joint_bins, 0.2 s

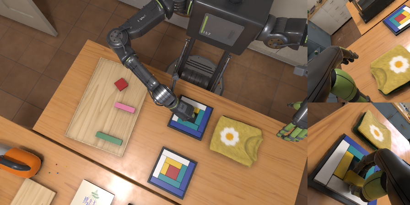R joints 82 32 -88 98 103 -54 -32, 438 4 38, 0 5 -100, -2 100 5, 22, tips 15 28 124, 24 64 125, 6 64 126, -10 42 56, -22 41 51. L joints 5 114 27 119 104 -74 39, 384 329 291, 0 0 -100, -100 0 0, 96, tips 15 12 123, 21 -106 124, 4 -106 125, -13 -107 122, -28 -104 102. Torso joints 372. Base. Camera 692 -32 1014, -24 -12 -96, -41 91 -1

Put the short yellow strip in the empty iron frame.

128 128 128 128 128 128 128 68 128 123 128 128 132 128 128 132 129 128 127 128 128 128 128 128 128 128 128 128 128 128 255 128 128 128 128 128 128 128 128 128 128 128 128 128 128 128 128 128 128 128
